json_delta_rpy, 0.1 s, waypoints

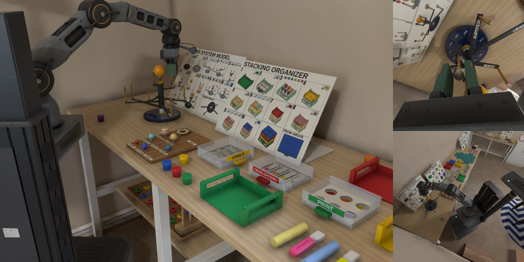R 473 -413 961, 0 0 -100, -100 5 0, 23. Base. Camera -1049 -607 1285, 93 6 -37, 5 -100 -2

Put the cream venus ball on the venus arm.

{"arm": {"grip": 0.29}, "base": {"forward": -0.2, "left": 0.0, "turn_left": 0.0}}
